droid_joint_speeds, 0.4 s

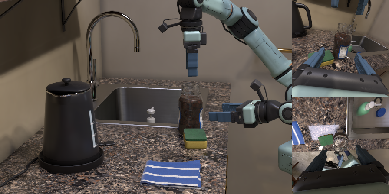R joints 54 21 84 70 -42 107 -128, 347 -292 385, -3 2 -100, -59 -81 0, 93. L joints -45 28 -12 130 142 49 3, 308 -196 259, 40 -90 -17, -91 -41 0, 94. Torso joints 286. Camera 1319 860 716, -55 -79 -27, -82 57 0

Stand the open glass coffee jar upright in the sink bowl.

[0.32, 0.01, 0.08, 0.42, 0.05, -0.37, 0.04, 0.01, 0.00, 0.00, 0.00, 0.00, 0.00, 0.00, 0.00, 0.00, 0.000]
